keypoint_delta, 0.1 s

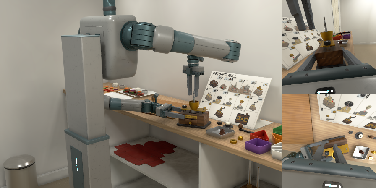R 292 440 1911, -1 100 0, 63 0 -77, 38. L 243 549 1862, 87 9 -48, -48 0 -88, 100. Base. Camera 607, -1 22 98, 100 3 0

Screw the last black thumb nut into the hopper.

R522502499492500493510500511 L500500500507501510495501494 B500500500
